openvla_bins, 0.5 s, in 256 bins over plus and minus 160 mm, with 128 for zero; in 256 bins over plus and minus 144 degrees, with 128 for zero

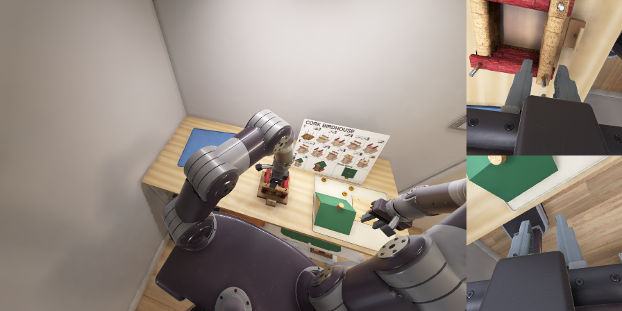R 517 249 629, 0 58 82, 79 50 -35, 30. L 197 134 823, 0 57 82, -29 78 -55, 30. Base. Head 26 55. Camera 895, 0 -58 -82

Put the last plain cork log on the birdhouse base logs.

128 128 128 128 128 128 82 60 91 158 128 127 126 90 128 128 128 128 128
